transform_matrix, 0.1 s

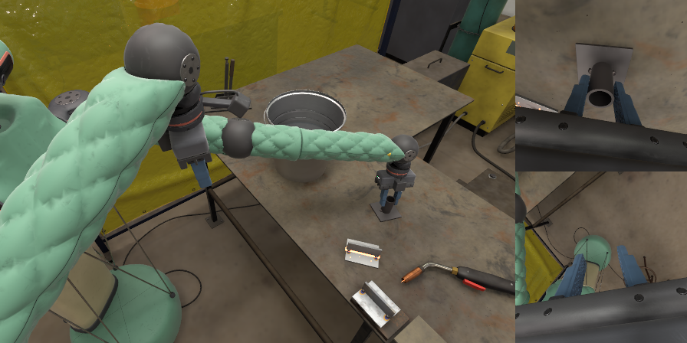R 640 -118 1434, 5 12 -99, 45 -89 -9, 45. L 1117 269 966, 5 -19 -98, 96 27 0, 33. Camera 810 -478 1824, -14 68 -72, 98 18 -2
right matrix: 0.893 0.447 0.046 0.640 0.439 -0.890 0.122 -0.118 0.095 -0.089 -0.991 1.434; gripper: 0.045
left matrix: -0.264 0.963 0.052 1.117 0.944 0.269 -0.193 0.269 -0.200 -0.002 -0.980 0.966; gripper: 0.033

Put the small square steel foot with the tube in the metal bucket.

right matrix: 0.893 0.447 0.046 0.640 0.439 -0.890 0.122 -0.118 0.095 -0.089 -0.992 1.434
left matrix: -0.264 0.963 0.052 1.117 0.942 0.269 -0.199 0.269 -0.206 -0.004 -0.979 0.983; gripper: 0.000
